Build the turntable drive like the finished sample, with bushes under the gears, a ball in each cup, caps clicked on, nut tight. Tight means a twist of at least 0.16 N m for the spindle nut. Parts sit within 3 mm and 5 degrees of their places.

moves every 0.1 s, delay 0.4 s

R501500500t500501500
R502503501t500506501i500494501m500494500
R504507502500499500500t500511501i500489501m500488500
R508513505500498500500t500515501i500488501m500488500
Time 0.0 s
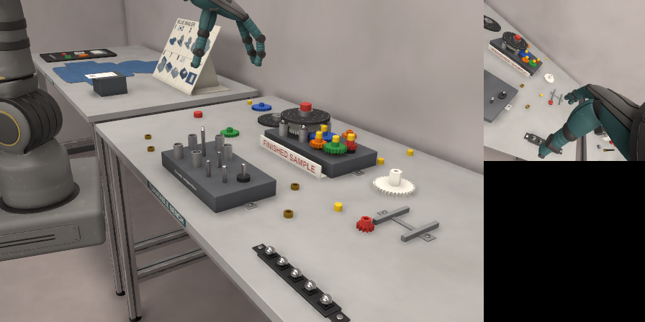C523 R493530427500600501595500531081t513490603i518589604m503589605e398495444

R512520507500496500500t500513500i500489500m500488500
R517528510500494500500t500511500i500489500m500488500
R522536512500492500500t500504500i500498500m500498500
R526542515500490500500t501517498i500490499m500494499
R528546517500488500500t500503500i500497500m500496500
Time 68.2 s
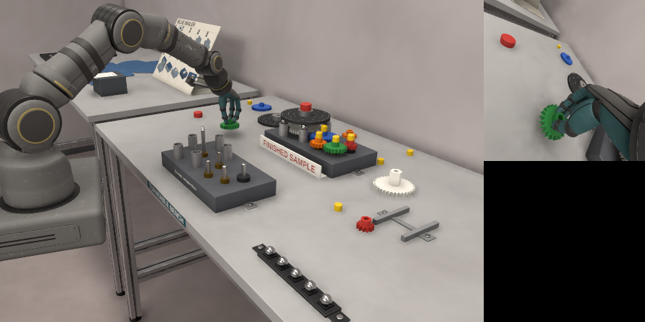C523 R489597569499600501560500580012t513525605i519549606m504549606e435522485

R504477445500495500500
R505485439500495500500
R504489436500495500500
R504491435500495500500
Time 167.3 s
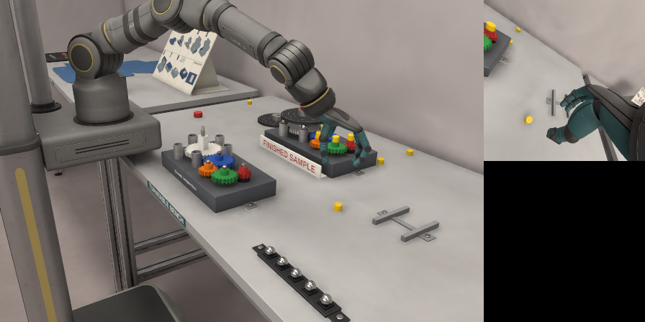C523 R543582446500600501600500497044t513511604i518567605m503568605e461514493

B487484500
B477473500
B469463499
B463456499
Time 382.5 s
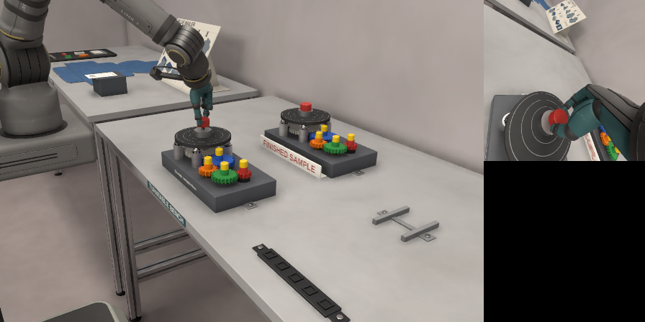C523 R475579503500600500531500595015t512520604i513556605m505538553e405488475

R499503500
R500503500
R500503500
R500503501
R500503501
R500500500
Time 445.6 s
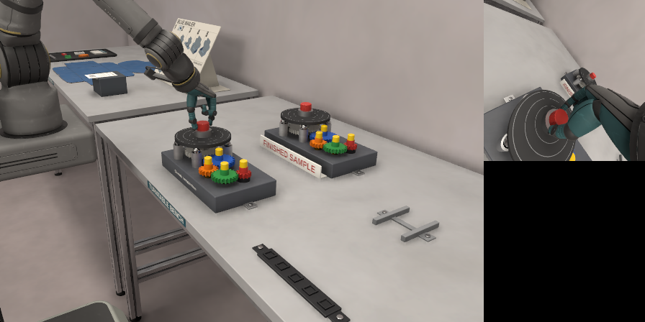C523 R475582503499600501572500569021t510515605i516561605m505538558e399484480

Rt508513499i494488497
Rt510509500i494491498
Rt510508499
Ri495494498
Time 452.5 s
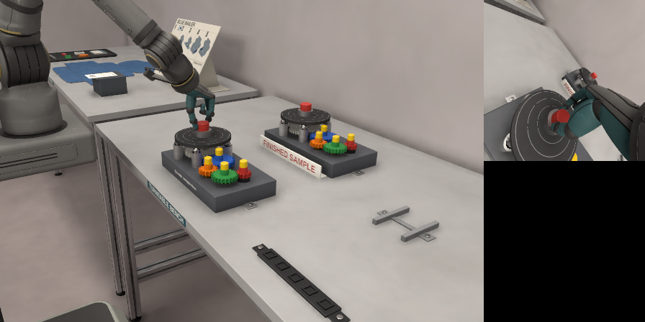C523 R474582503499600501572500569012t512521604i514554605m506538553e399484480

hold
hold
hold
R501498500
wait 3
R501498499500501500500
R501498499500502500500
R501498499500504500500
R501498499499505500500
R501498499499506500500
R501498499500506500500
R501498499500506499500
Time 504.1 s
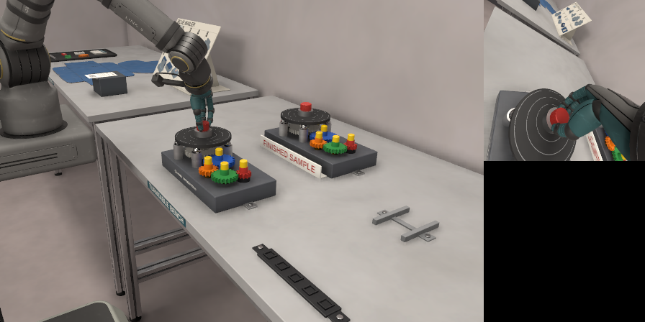C523 R475582502499600500528500596022t510521604i519555605m503555605e407490475

R501498500500507500500
R501498500500505500500t508524492
R501498500500504500500
R501498500500504500500
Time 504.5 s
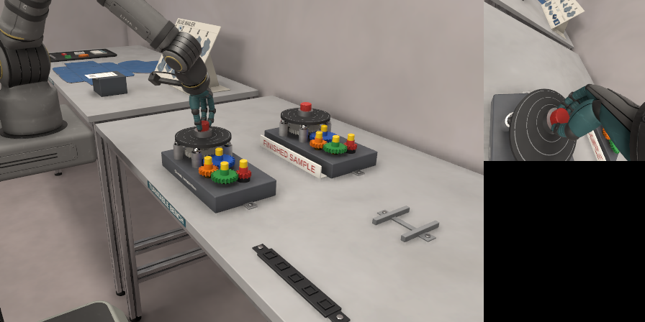C523 R475582502499600500539500592022t510521604i519554605m503555605e405488476

R501498500500504500500
R501498500500504500500
R501498500500505500500t509524492
hold
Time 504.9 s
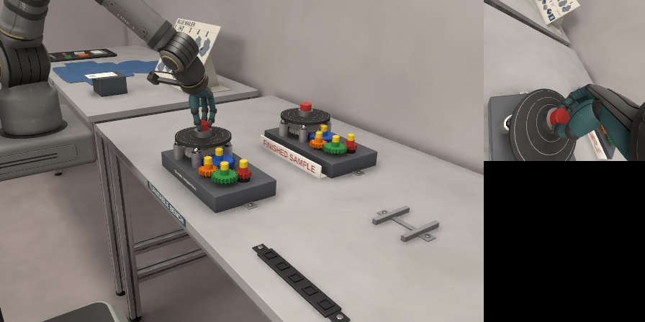C523 R475582502499600500543500590022t510521604i519554605m503555605e404488476

R501498500500505500500
R500500500500499500500t510524492
hold
hold
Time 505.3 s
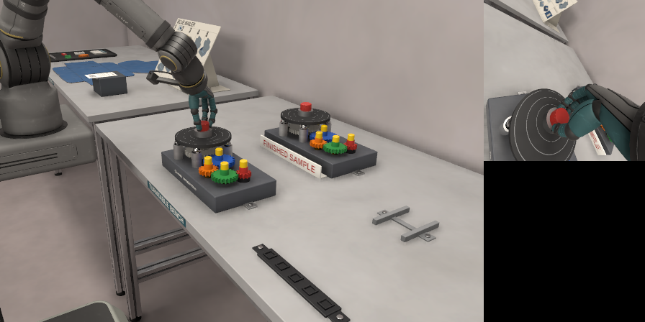C523 R475582502499600500547500588021t510521604i519554605m503555605e404487477

hold
Rt510524492i497484494
hold
hold
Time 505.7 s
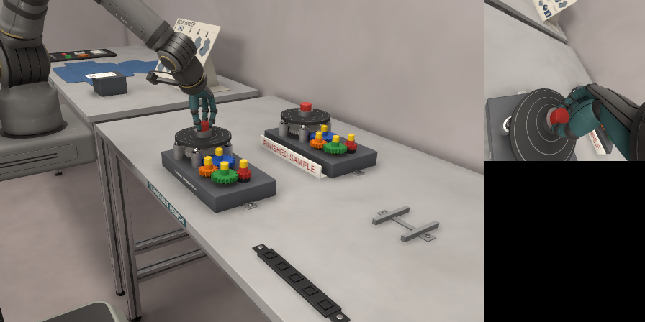C523 R475582502499600500546500589021t511521604i519554605m503555605e404487476

hold
hold
hold
hold
hold
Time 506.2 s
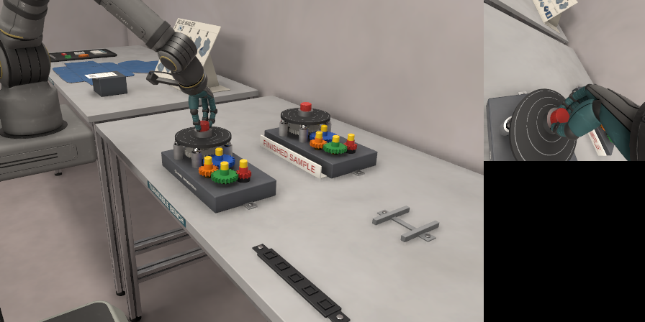C523 R475582503499600501545500589022t512521604i518555605m503555605e404487476

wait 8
Rt508520494i499488496m501493498
Rt503508498i500495498m500497499
Rt500499500i500501500m500501500
Rt500499500m500501500
Rt500498500i499501500m500502500
Rt501498500i499502500m500502500
Rt501496500i500505500m500505500
Rt501491500i500511500m500511500
Rt500489500i500515500m500513500
Ri500510500
hold
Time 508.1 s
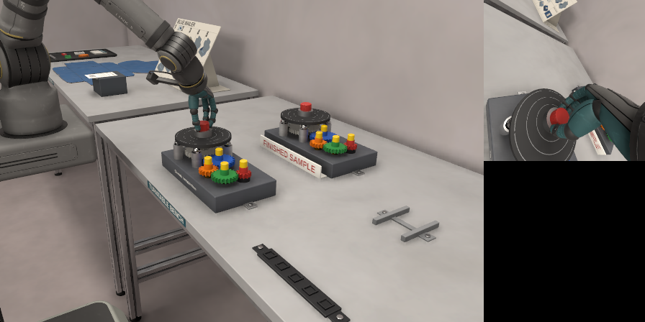C523 R475582502499600500546500589028t512518604i517558605m503558605e404487476

Rm501502500
hold
hold
hold
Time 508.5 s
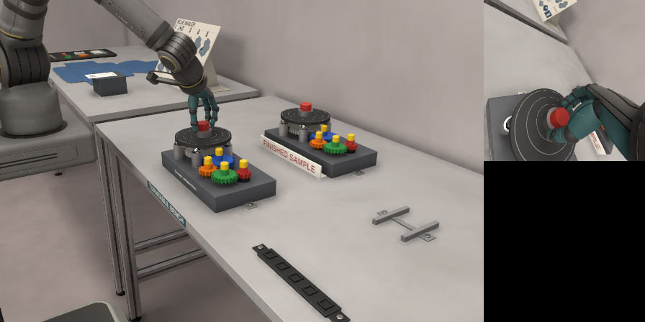C523 R475582502499600500546500589051t512507604i517572605m503571605e404487476

R501496500t500496500i500505500m500505500
R501492500t500490500i500510500m500511500
R501485501t500485499i500512500m500516500
R501480501t500487499i500510500m500513500
R500473500500501500500i500508499
R498467498500502500500
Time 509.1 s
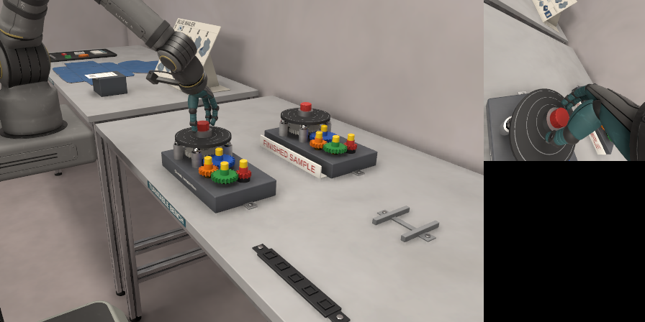C523 R475581502499600500546500589061t512502605i518577606m504576606e403487477

R495462493500506500500
R492459489500509500500
R489461486500511500500
R487465484500510500500
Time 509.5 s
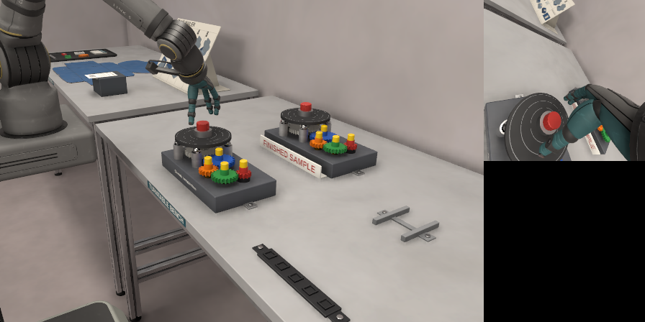C523 R475574502499600500547500588081t512490603i518588605m504589606e400484480

R486472485500508500500
R487477486500506500500
R490484489500504501500
R494489492
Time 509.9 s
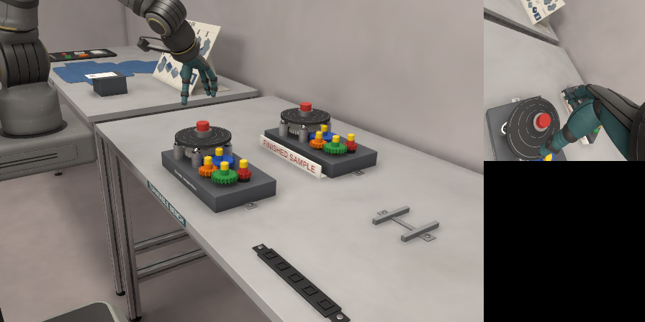C523 R472561498500600500556500583081t512490603i518589604m504589606e391480487

R497495496
R499498498500501500500
hold
hold
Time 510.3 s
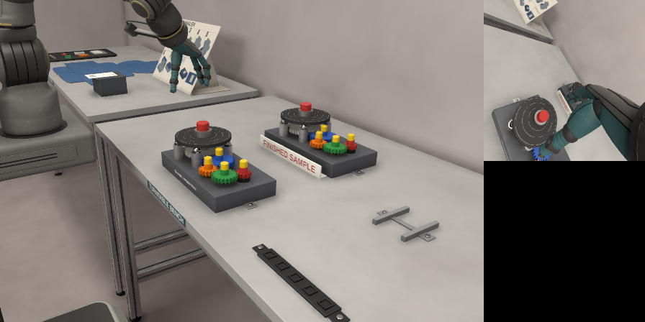C523 R468555495500600500560500580081t512490603i518589604m504589606e386478492

hold
hold
hold
hold
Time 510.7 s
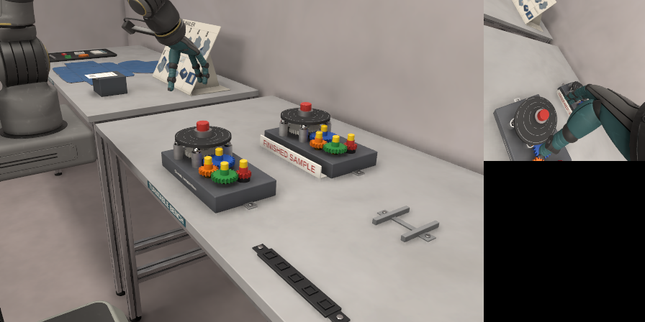C523 R468555494500600500561500579081t512490603i518589604m504589606e385478492

hold
hold
hold
hold
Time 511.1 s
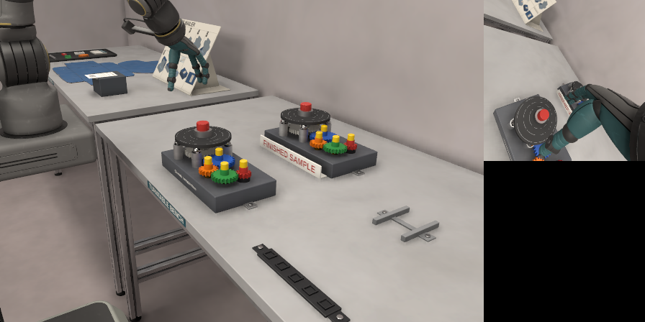C523 R468555494500600500561500579081t512490603i518589604m504589606e385478492

hold
hold
hold
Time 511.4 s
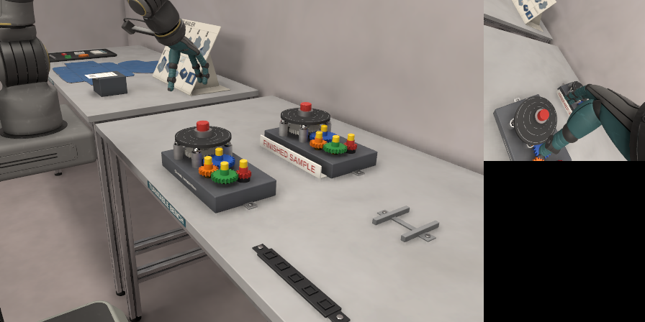C523 R468555494500600500561500579081t512490603i518589604m504589606e385478492

hold
hold
hold
hold
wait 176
done
